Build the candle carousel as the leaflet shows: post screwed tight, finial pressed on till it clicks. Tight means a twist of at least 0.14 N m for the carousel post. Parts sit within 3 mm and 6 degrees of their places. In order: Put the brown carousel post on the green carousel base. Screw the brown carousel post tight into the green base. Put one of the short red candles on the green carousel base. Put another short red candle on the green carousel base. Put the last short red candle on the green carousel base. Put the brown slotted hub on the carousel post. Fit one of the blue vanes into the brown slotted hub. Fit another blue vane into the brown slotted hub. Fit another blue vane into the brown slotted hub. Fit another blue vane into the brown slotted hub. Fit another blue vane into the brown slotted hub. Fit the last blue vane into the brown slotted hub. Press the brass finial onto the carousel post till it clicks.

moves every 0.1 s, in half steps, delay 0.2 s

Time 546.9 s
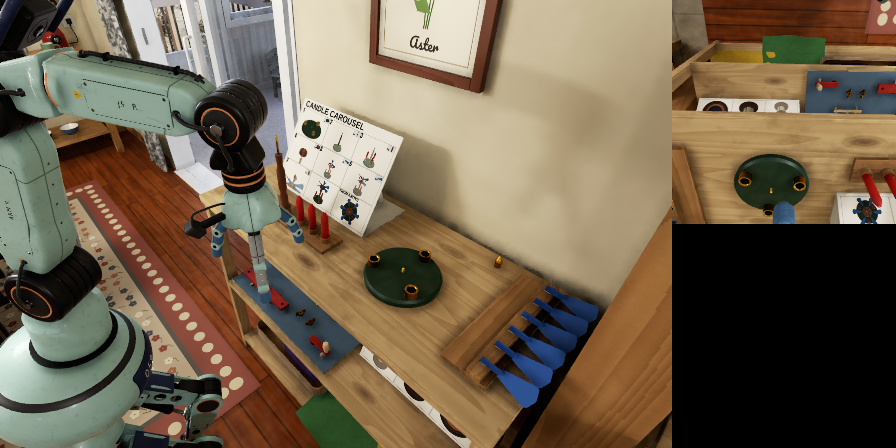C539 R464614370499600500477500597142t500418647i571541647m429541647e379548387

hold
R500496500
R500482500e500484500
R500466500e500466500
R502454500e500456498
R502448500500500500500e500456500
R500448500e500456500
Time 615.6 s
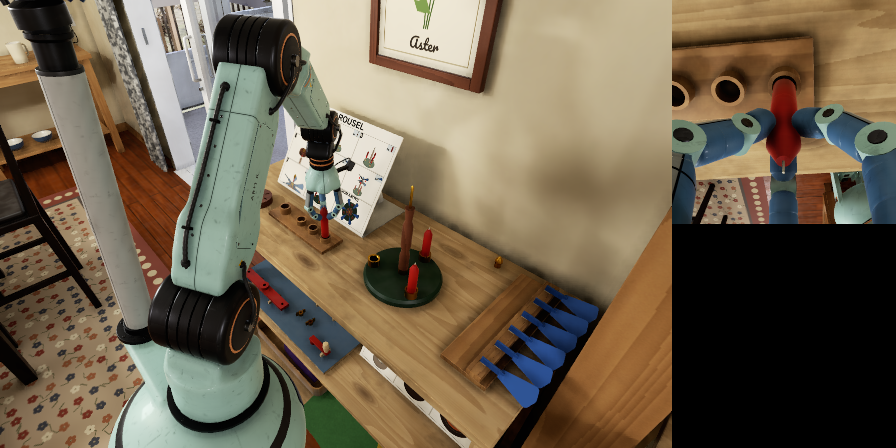C539 R487657460500600500512500401014t500485645i513507646m486508646e470539395

R540484466500476500500
R562494450498468500500
R572500440498466500500
R572498438500466498500
R572494438500464498500
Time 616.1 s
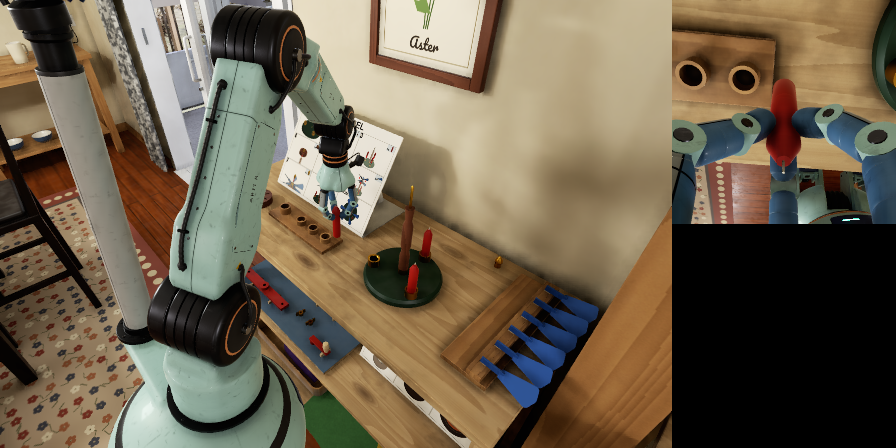C539 R499653450499600500536500407014t500485645i513507646m486508646e474536387

R572490440500464500500
R563494447500468500500
R549500458498472498500
R530506474498480498500
R512508490500488500500
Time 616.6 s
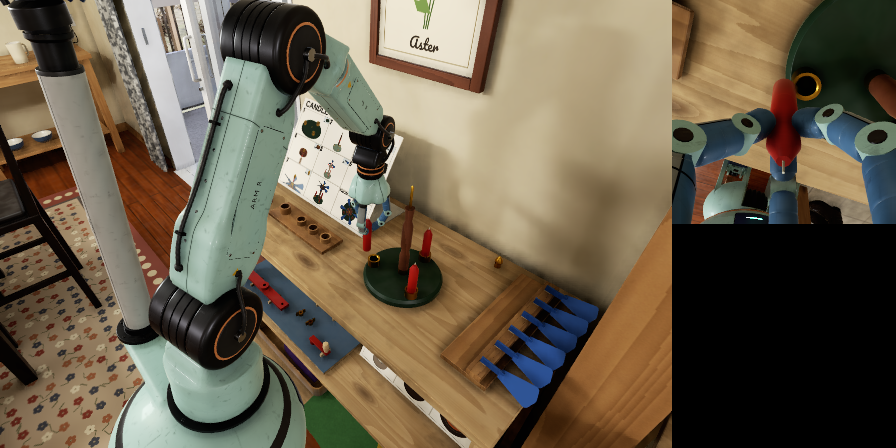C539 R517652436499600500563501422014t500485645i512507646m486508646e479534380

R504506497500494498500
hold
hold
hold
R500502500
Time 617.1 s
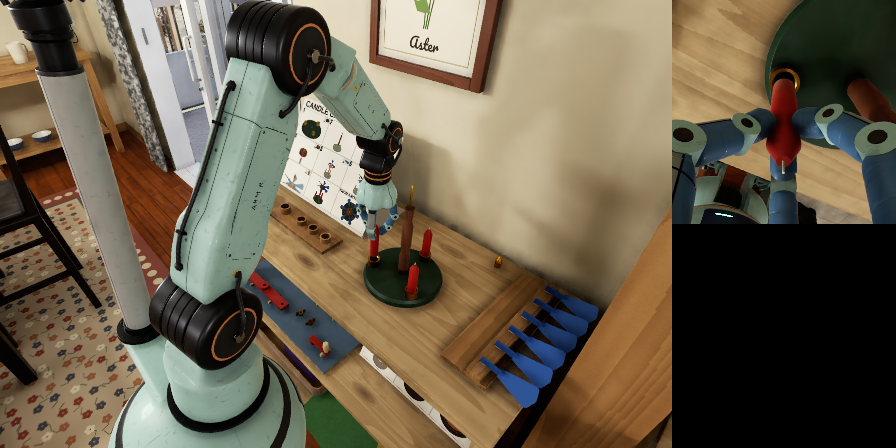C539 R518653434500600500567500426014t500485645i512507646m486508646e480534380

R500506500502500500500
R500508502
R500508502
R500510500i469483475
R500510500
R500510500
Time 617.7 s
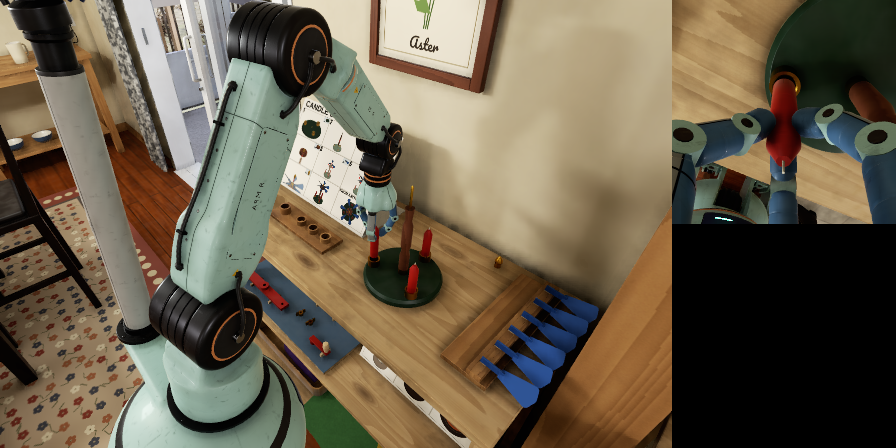C539 R518655434500600501567501426014t500485645i512507646m486508646e480535381

R500510500
R500510500
R500510500
R500510500
R500510500
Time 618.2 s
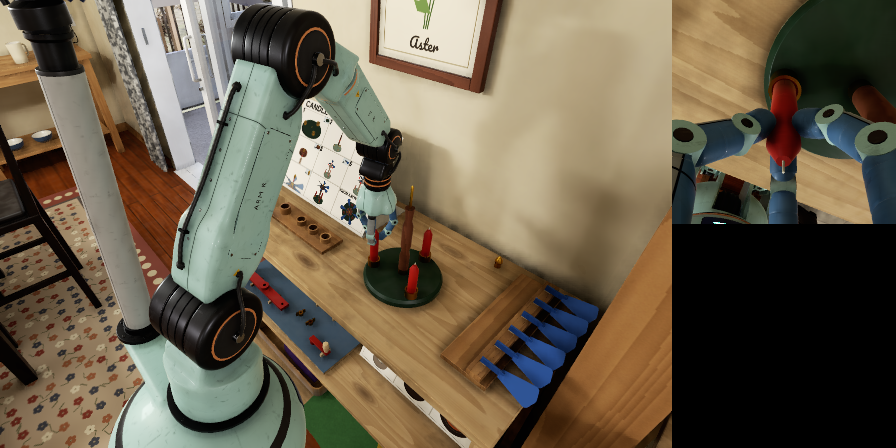C539 R518658434500600501567501426014t500485645i512507646m486508646e481536382

R500508500
R500508500
R500510500
R500512500
R500508500
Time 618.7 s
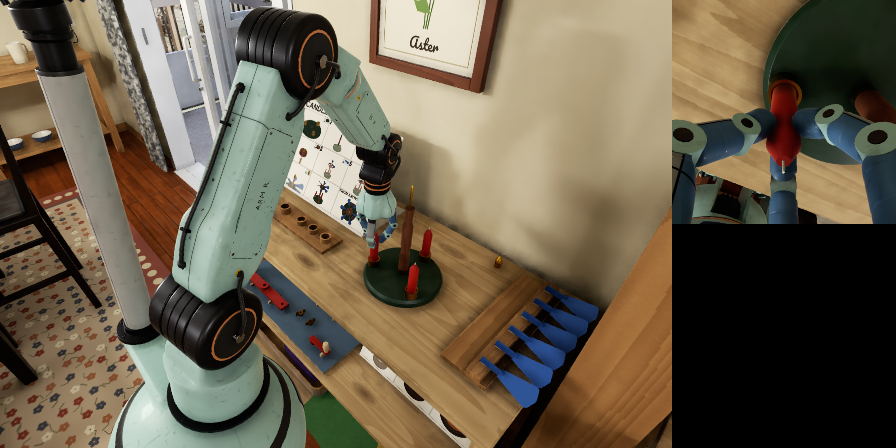C539 R518660434500600501567501426014t500485645i512507646m486508646e482537383

hold
R500500500
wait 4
Rm531484475
Rt500513493i482490488m519490488
Rt500501499i498499499m502499499
Rt500498500i501501500m498501500
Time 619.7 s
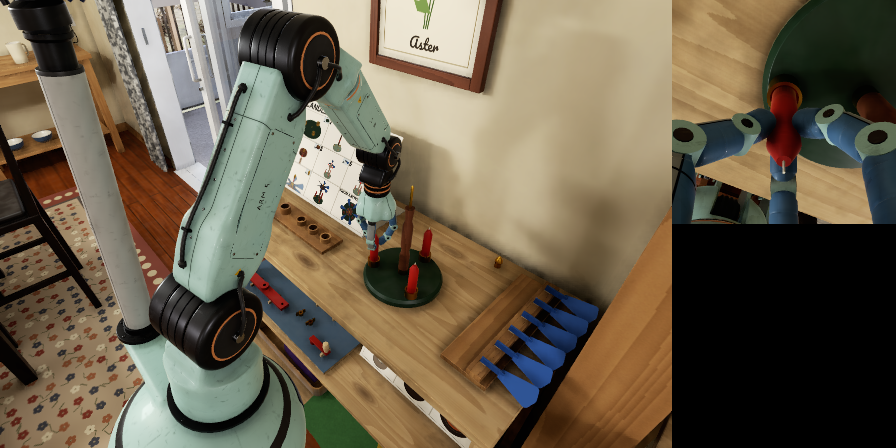C539 R518661434500600501567501426014t500485645i513508646m486508646e483537384

Rt500497500i503502500m497502500
Rt500493500i507504500m494503500
Rt500492501i508505500m494504501
Rt500495501i506503500m496503501
Ri502501500
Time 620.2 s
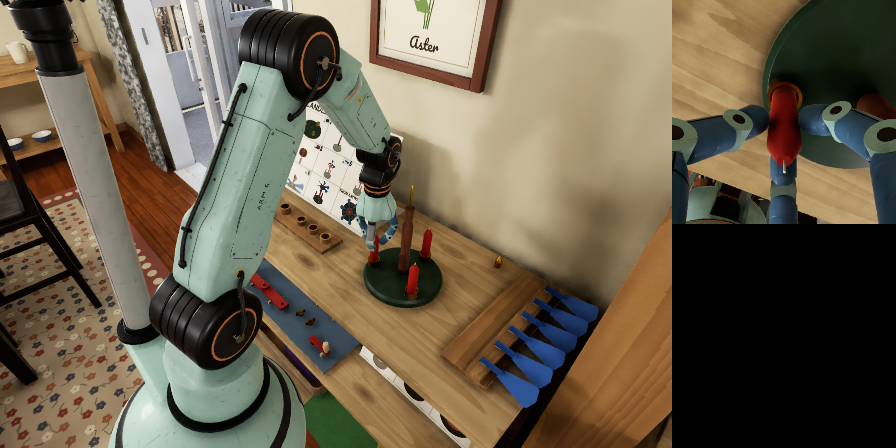C539 R518661434500600501567501426029t500477646i519512646m480511646e483537384

Rt500499500
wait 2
R500488500
R498472502
R490456510
R479450520t500494500i506503500m494503500
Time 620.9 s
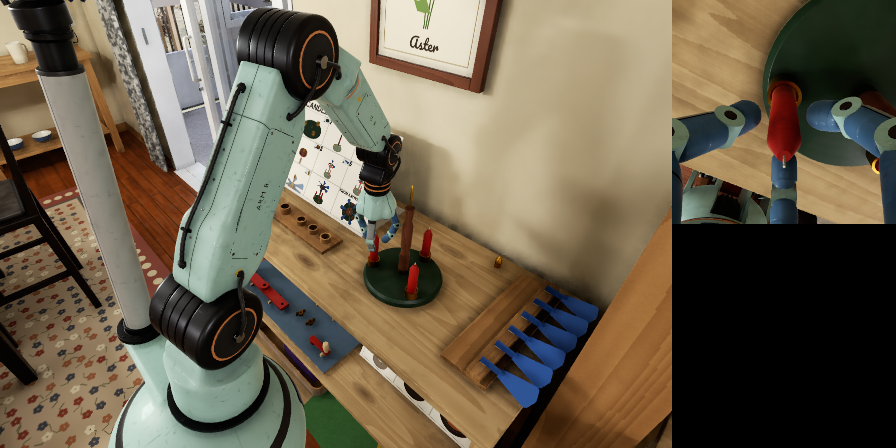C539 R518658435500600501567501426034t500475646i522513646m478513647e482536382

R457472543t500482500i516509500m484509500
R435502563t500471500i525514500m475514500
R426518573t500474500i524514500m477514500
R424520573
R424518569m493504499
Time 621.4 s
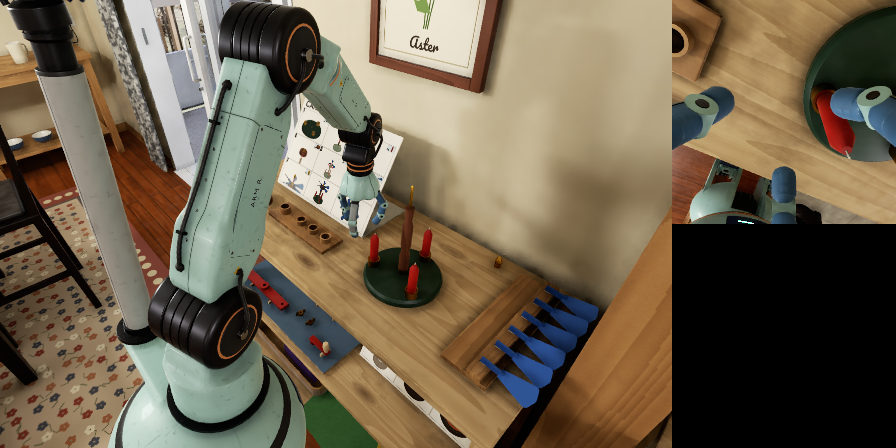C539 R505654447501600500567500426086t500447647i544525647m456525647e476536386

R424518569t500498500
R422516572
R422514572500500502500
R422514570
R424514569
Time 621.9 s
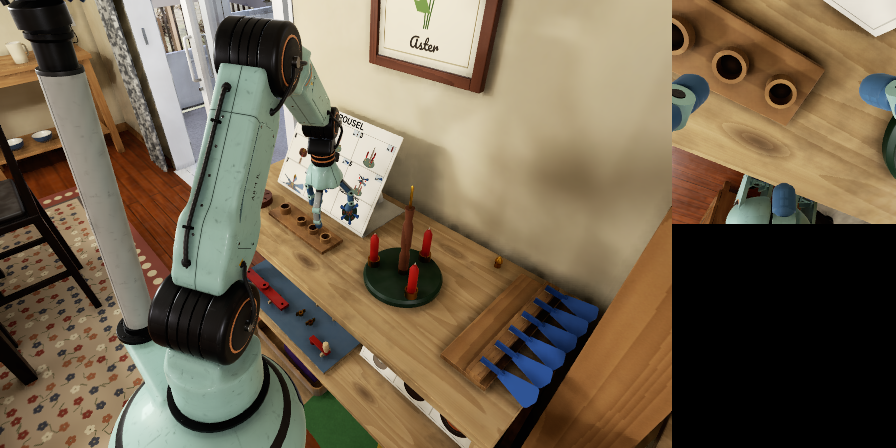C539 R484658466500600500567499426101t500441647i551530647m449529647e469542399

R422512570
R422512572
R422514572
R424516571
R424516573
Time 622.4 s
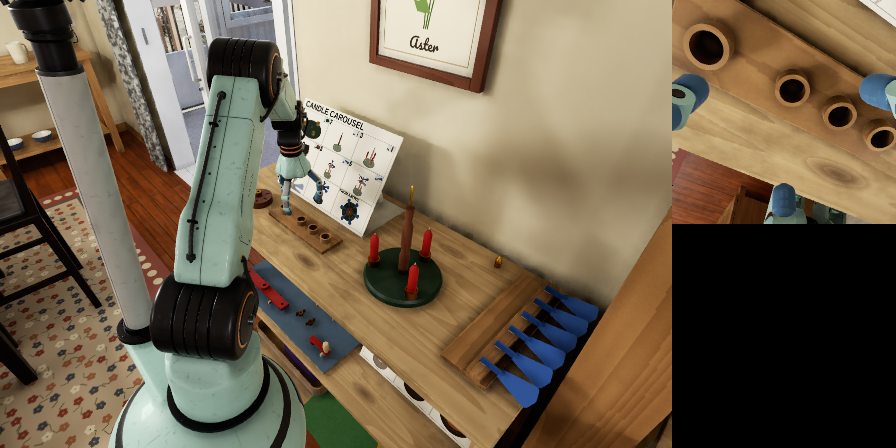C539 R462662485500600500567499426101t500441647i551530647m449529647e460553412

R424516573
R426518573
R426518573
R434516570
R442514560
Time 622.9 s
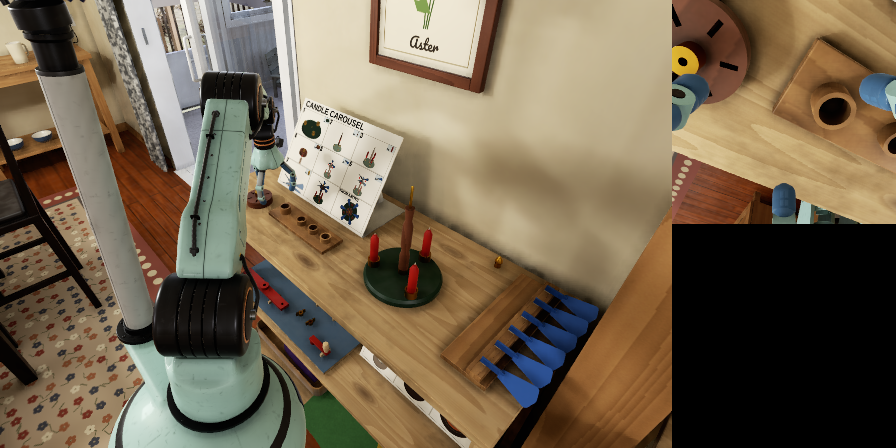C539 R441667505500600500567499426101t500441647i551530647m449529647e449571425

R457512543
R475506527
R488502512
hold
R500500500
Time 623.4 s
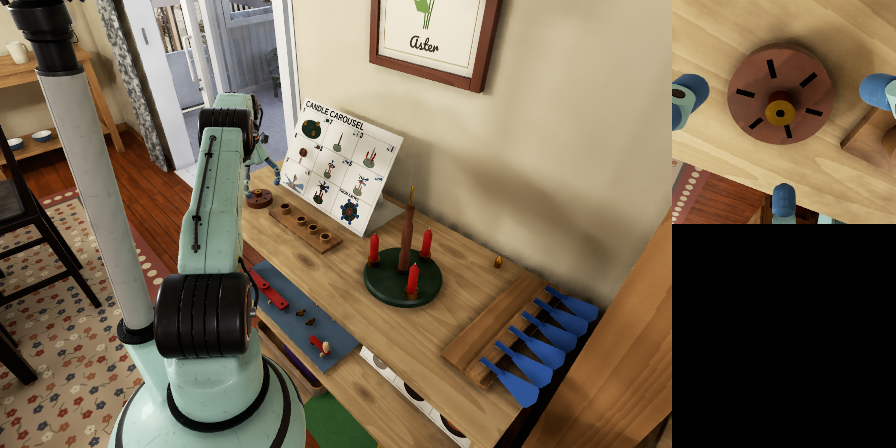C539 R431669515500600500567500426101t500441647i551530647m449529647e442587431

hold
R500502500
R500510500
R500522502
R500538502
R500548500
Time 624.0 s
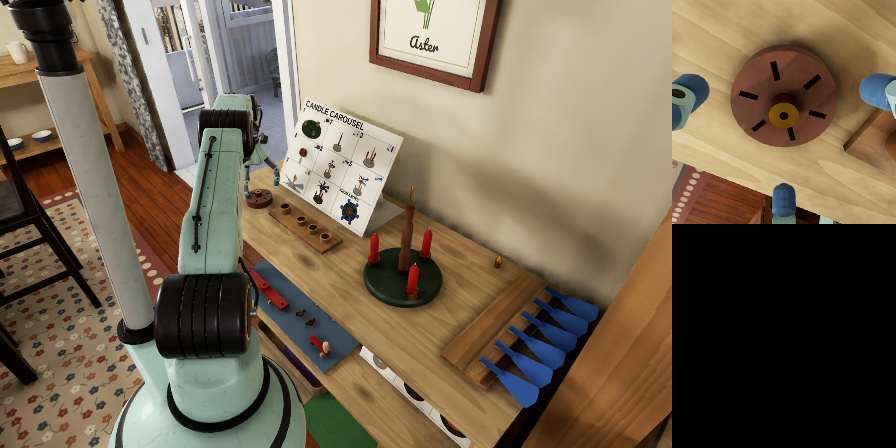C539 R431671515500600500567500426101t500441647i551530647m449529647e442588432

R500542500
R500528500
R500512500
R500504500
hold
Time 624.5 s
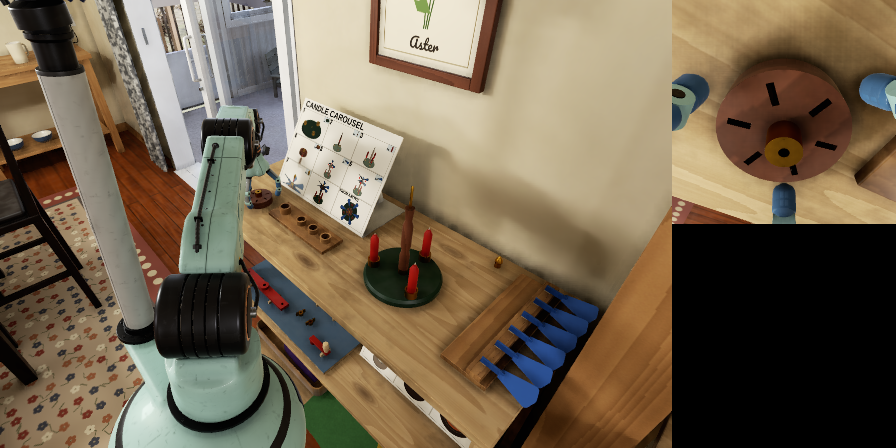C539 R431680515500600500567500426101t500441647i551530647m449529647e442592433

Rt500507500i496497500m504497500
hold
Rt500505500i496497500m505497500
Rt500501500i495498500m505498500
Ri495498500m505498500
Rt500501500i495498500m505498500
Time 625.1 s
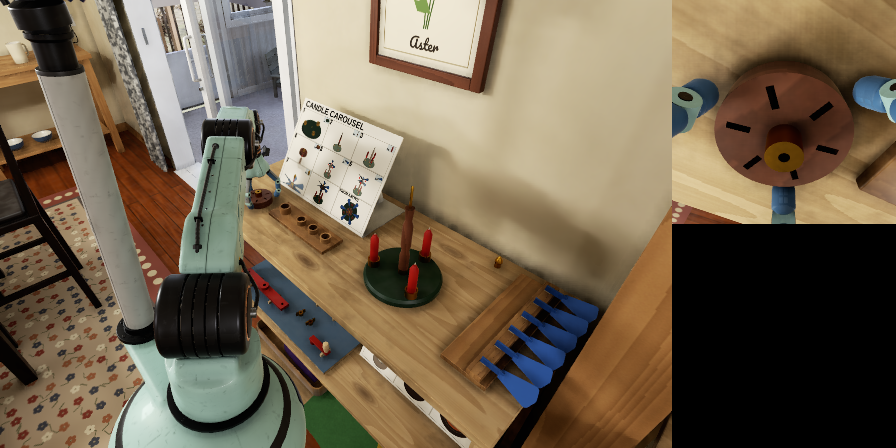C539 R431680515500600500567500426090t500448647i547527647m454526646e442592433

Rt500496500i496497500m504497500
Rt500496500i496497500m500499500
Rt500501500i499500500m500499500
Rt500510499i491495499m510495499
Rt500521498i478488495m523487495
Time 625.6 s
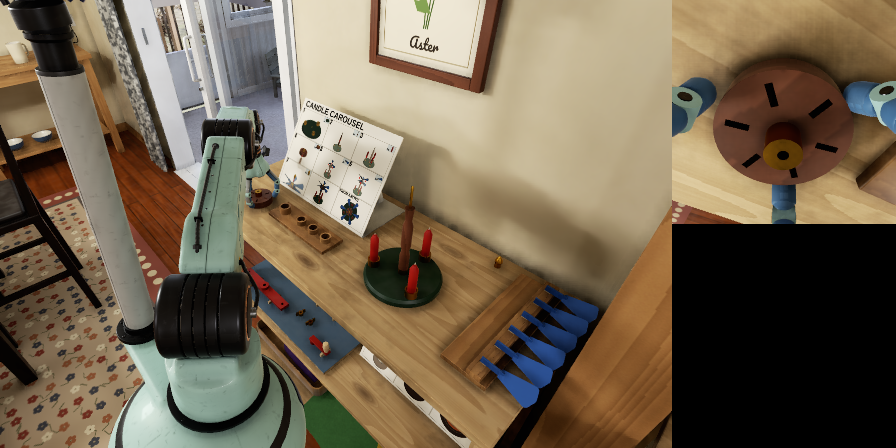C539 R431680515500600500567500426086t500445647i542524647m457524647e442592433

Rt500528494i466481488m534481488
Rt500529493i464480486m536480486
hold
hold
R502486500
R507472495
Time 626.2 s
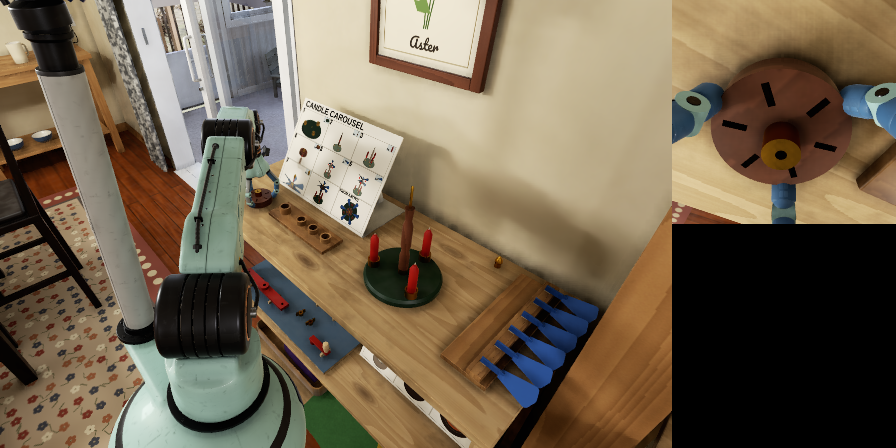C539 R431680515500600500567500426077t500452646i539523646m460523646e442592433

R525456479
R546446461
R563438447
R570438440
R574440437
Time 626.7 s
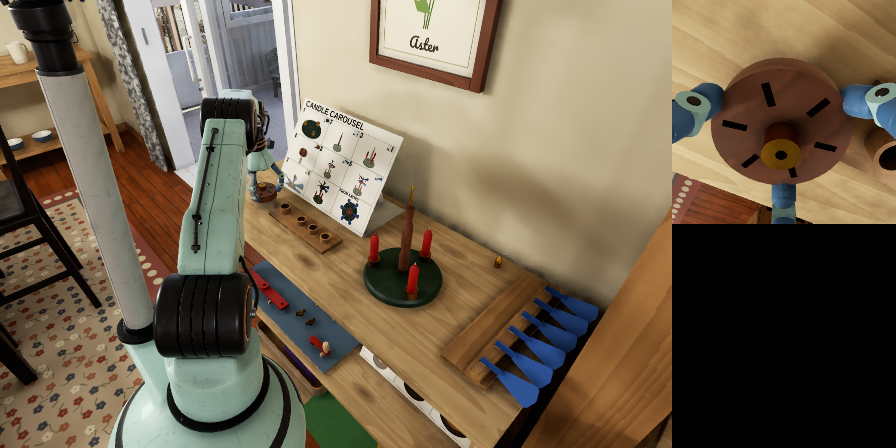C539 R440669508500600501567501426077t500452646i539523646m460523646e448574427

R574442437
R574440437
R572440438
R572442438
R572442438
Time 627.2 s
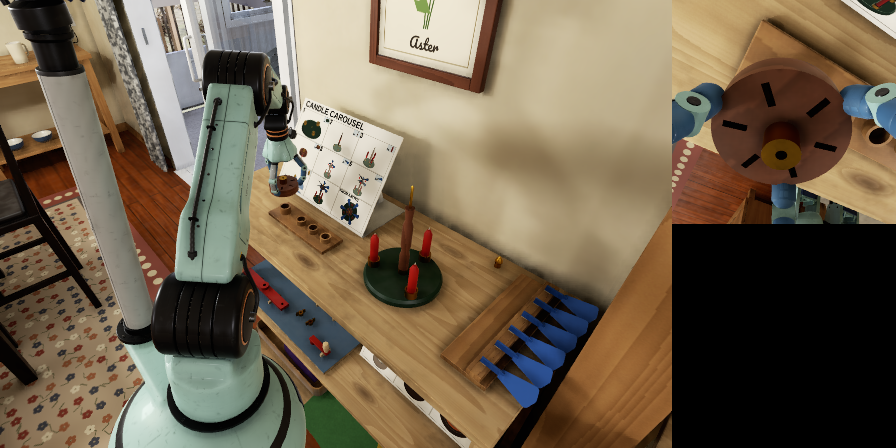C539 R460653491500600501567501426077t500452646i539523646m460523646e458552412

R574440437
R574440437
R572442438
R572442438
R572442438
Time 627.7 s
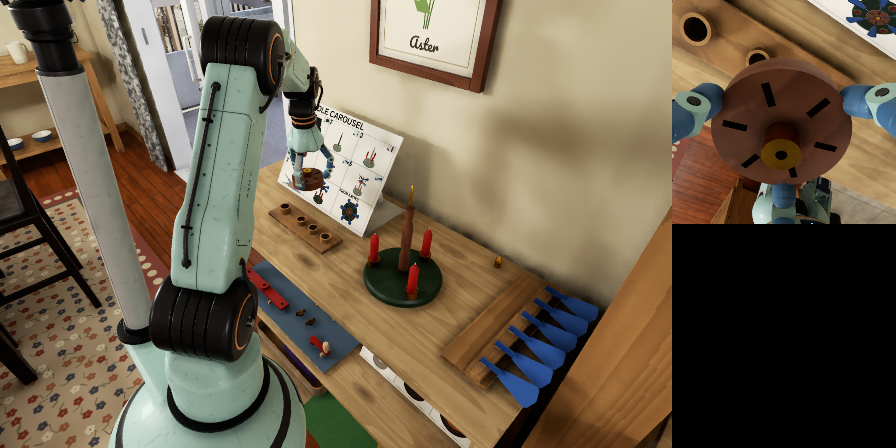C539 R480637474500600501567501426077t500452646i539523646m460523646e466539395

R572442438
R572442438
R573444435
R575446435
R576446437
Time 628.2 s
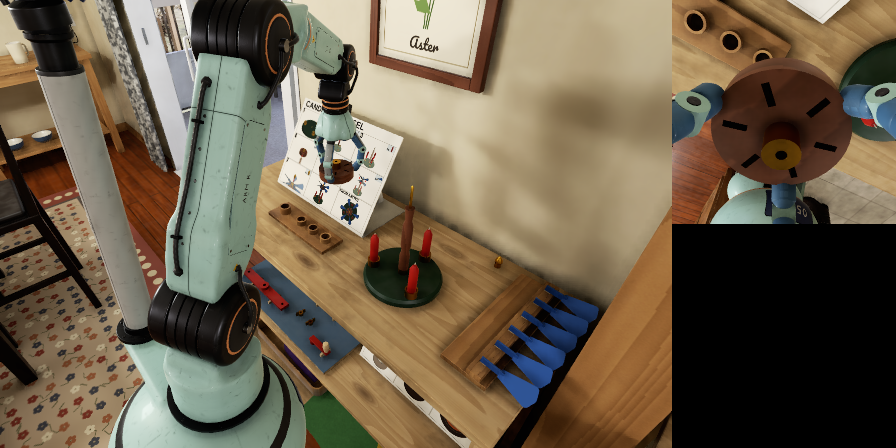C539 R500621457499600501567501426077t500452646i539523646m460523646e469531380

R578448436
R577454435
R579460432
R579470432498498498500
R578484436
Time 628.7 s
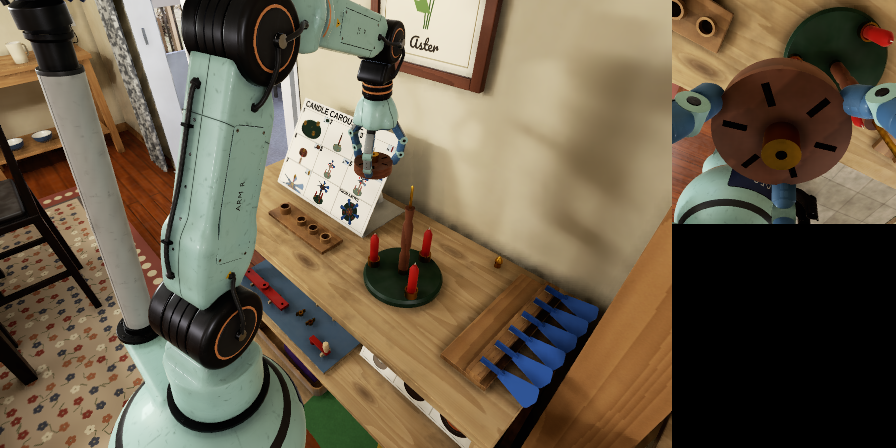C539 R521608439499600501567501426077t500452646i539523646m460523646e472527369

R571500444500498498500
R548512462
R525518481
R509512492
R502504500
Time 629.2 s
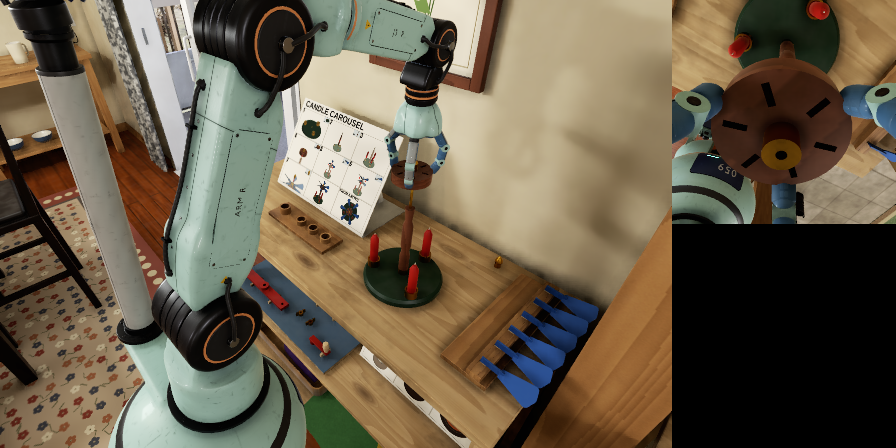C539 R537609427500600501568501427077t500452646i539523646m460523646e476527367

hold
hold
hold
R500500498
R497504494
R497508494500502500500
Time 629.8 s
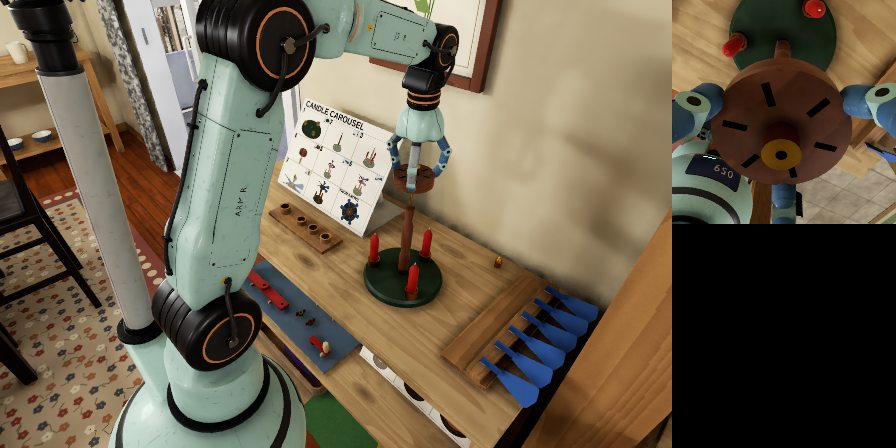C539 R537609427500600501568500427077t500452646i539523646m460523646e476527367

R500510498
R500510500
R500510500i464481486m536480486
R500510500
R500510500
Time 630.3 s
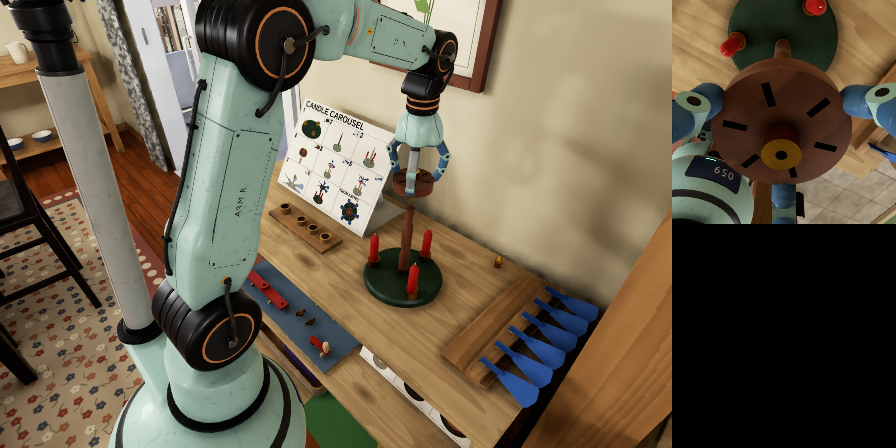C539 R536612426500600501567500426077t500452646i539523646m460523646e476527367

R500510500
R500510500
R500512500
R500512500
R500510500
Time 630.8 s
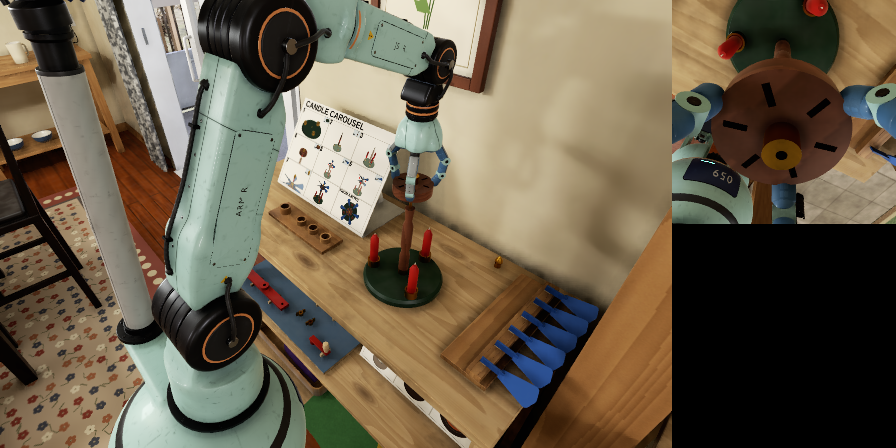C539 R537615426500600501567500426077t500452646i539523646m460523646e476528367

R500510500
R500510500
R500510500
R500510500
R500510500
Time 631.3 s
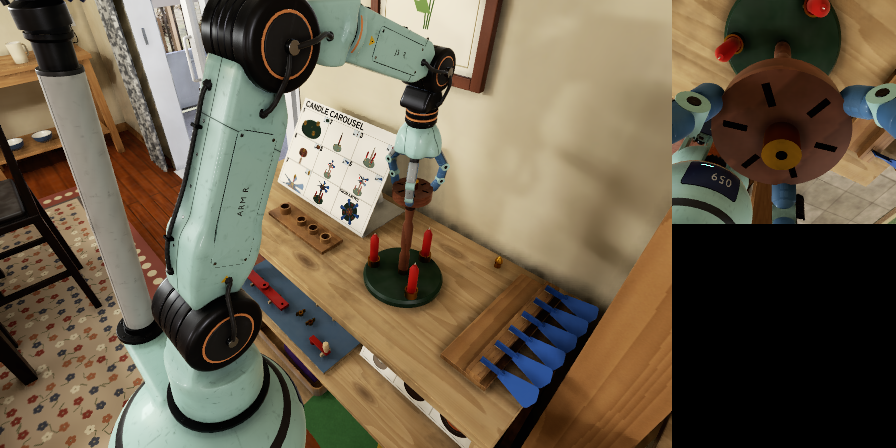C539 R537618426500600501567500426077t500452646i539523646m460523646e477528368

R500510500
R500510500
R500510500
R500510500
R500510500
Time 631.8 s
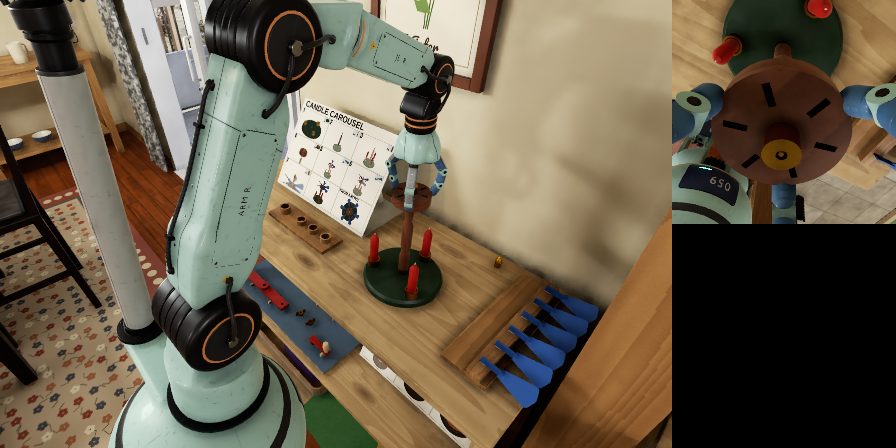C539 R537621426500600501567500426077t500452646i539523646m460523646e478529369

R500512500
R500512500
R500510500
R500510500
R500510500
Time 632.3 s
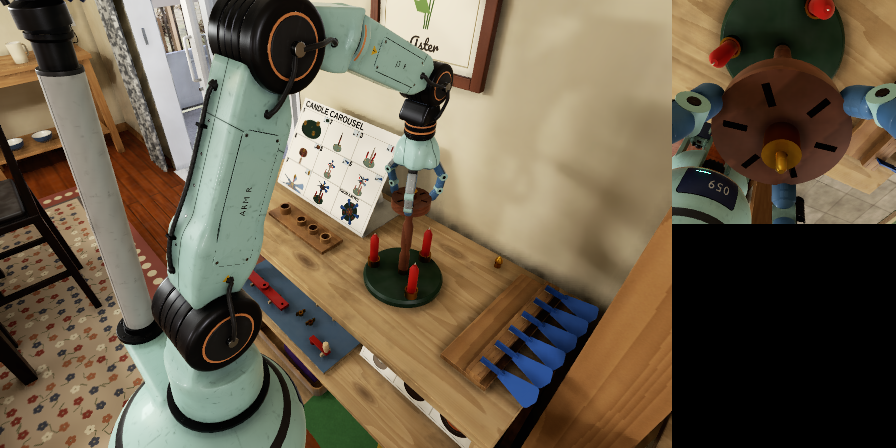C539 R537624426500600501567500426077t500452646i539523646m460523646e478529369

R500508500
hold
hold
R500500500
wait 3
Rt500517497i477488494m523488494
R500502500t500503500i496498500m504498500
Rt500498500i501501500m499501500
R500504500t500496500i503502500m497502500
Rt500493500i507504500m493504500
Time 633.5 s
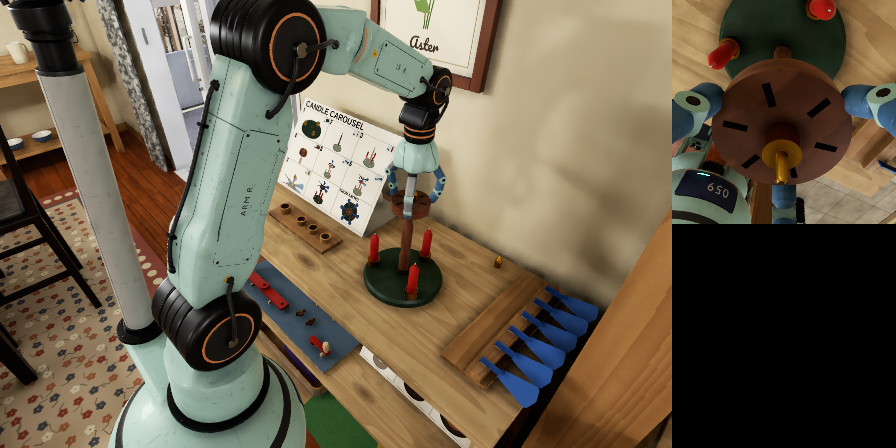C539 R536625426500600501567500426080t500450646i541524647m459524646e479529370

Rt500491500i510505500m491505500
Rt500496500i507503500m494503500
Ri503501500
hold
hold
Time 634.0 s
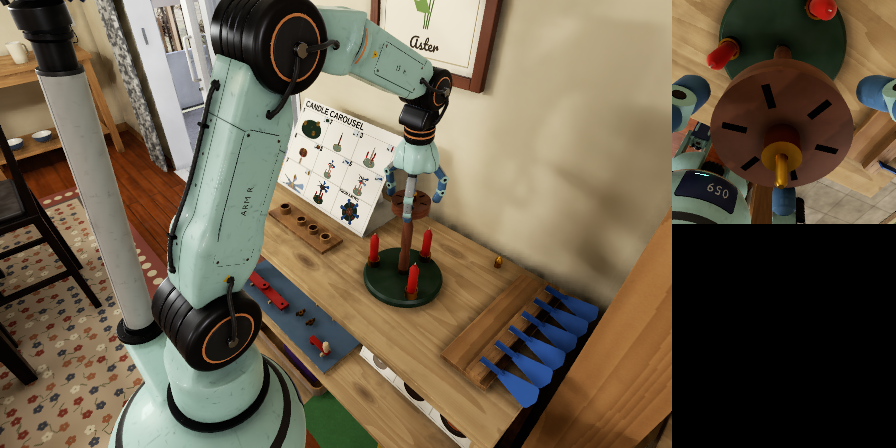C539 R537626426500600501567500426098t500443646i550529647m451528646e479529370

R500486500
R500470500
R500444500
R502426498500498500500t500507500i495497500m505497500
R507434484500486498500t500513500i490494500m511494500
R514462467500474498500i490494500m511494500
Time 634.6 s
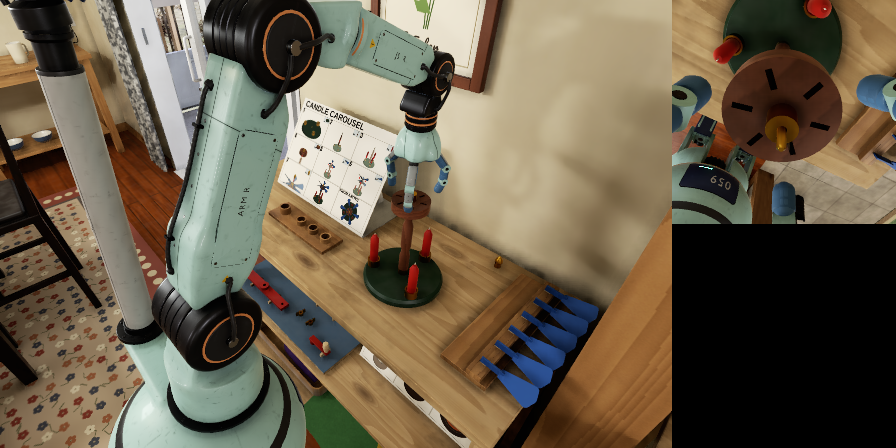C539 R537615426500600501568500427095t500445646i549528647m452528646e476528367

R523492451500466500500t500511500i490494500m511494500
R533514439500462500500t500511500i490494500m510494500
R542532431500464498500t500511500i490494500m510494500
R549544426500464498500t500511500i489494500m510494500
R555554426498470498500t500511500i489494500m510494500
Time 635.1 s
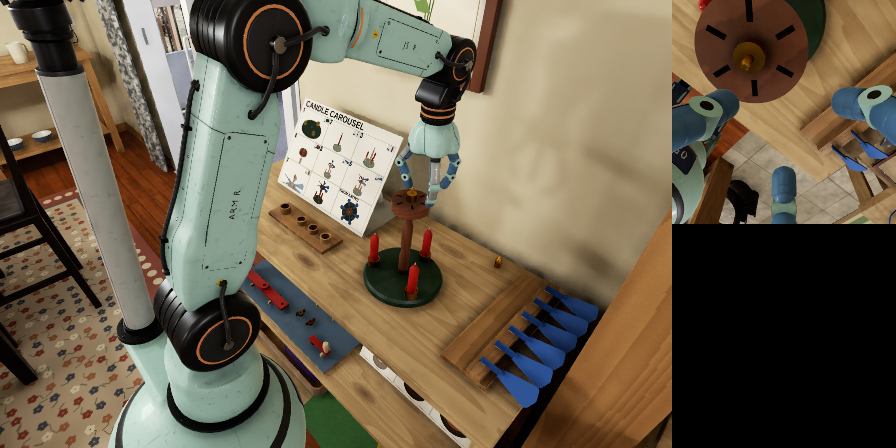C539 R544613412501600502587500450058t500464646i533519647m468518647e476526362

R558562432498476498500t500511500i489494500m510494500
R562568441500482498500t500503499i495497498m505497498
R563570445499486496500t500512496i485491493m516491493
R564572449499492496500t500504499i495497498m505497498
R565576455500496498500t500512496i486492494m514492494
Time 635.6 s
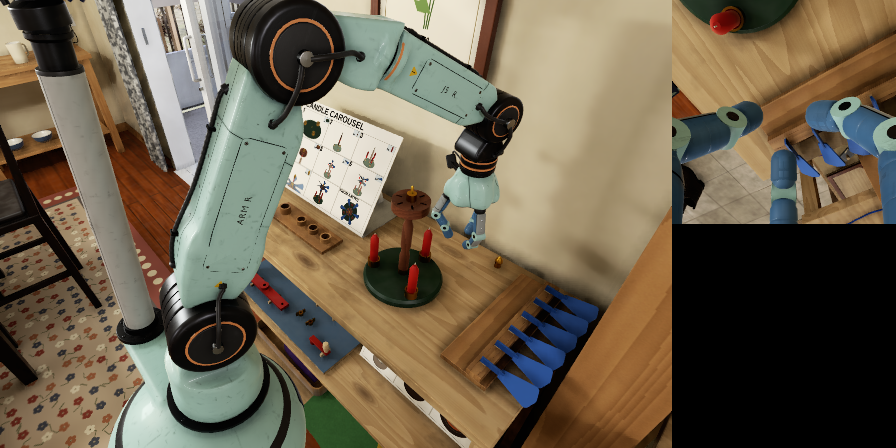C539 R560630395501600502595499470026t500478645i518510644m483510644e487530362

R565578457t500495502i505503503m494503503
R565576457t500504499i495497499m505497499
R565578457t500494504i508505505m492505505
R562578460501500496500t500496502m494504503
R558572461
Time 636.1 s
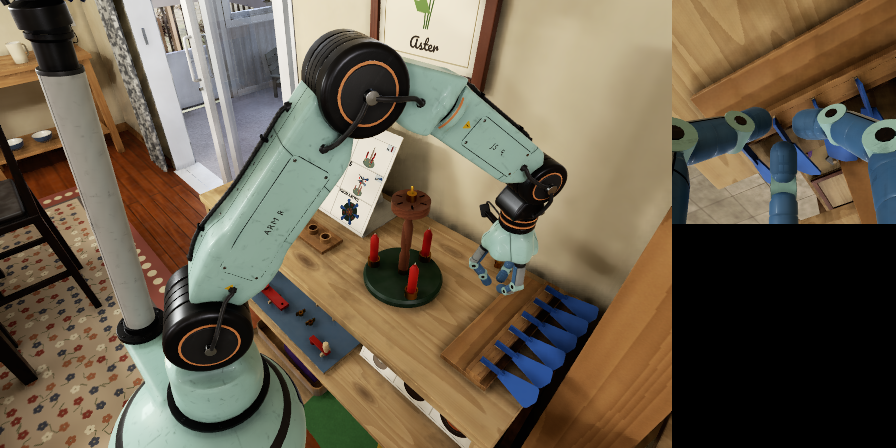C539 R578651383501600502596499472013t500483645i512507644m488507644e506542362

R552564462
R538546473500498498500
R521528484
R509512492
hold
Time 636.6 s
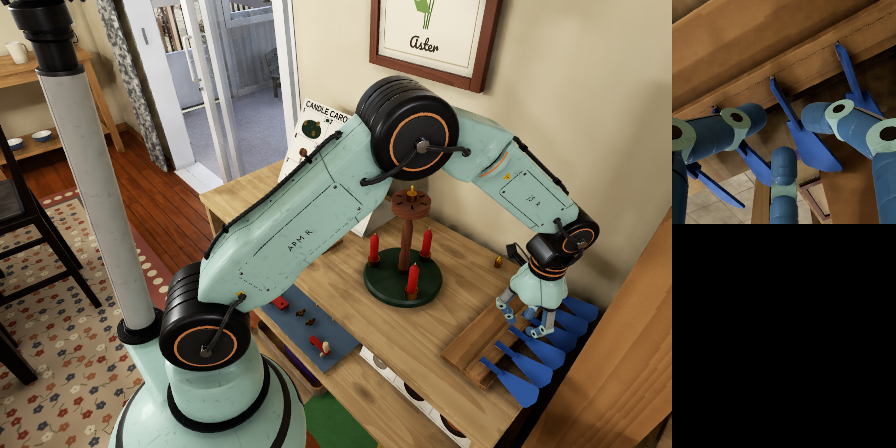C539 R590666374503600503596498473026t500479646i518511647m482511646e518553360

hold
hold
R498506502
R496514503500498500500
R494526503
R496534501
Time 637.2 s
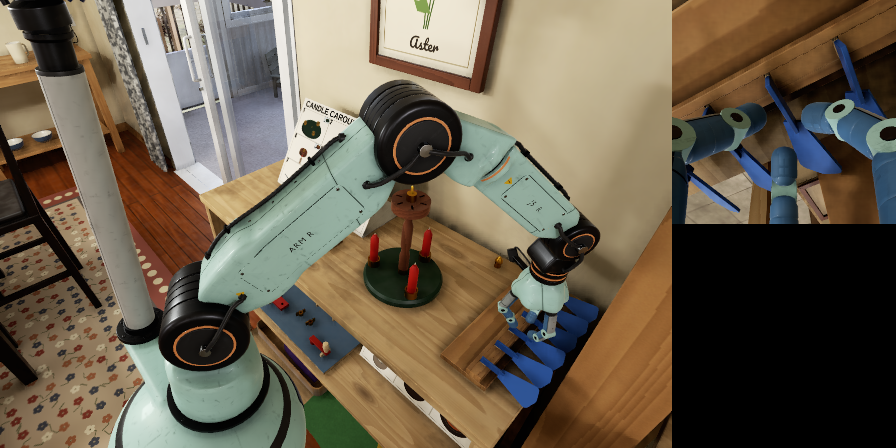C539 R590668374503600503597498474027t500479646i518511647m482511646e519554360

R498528500
R500518500
R500510500
hold
hold
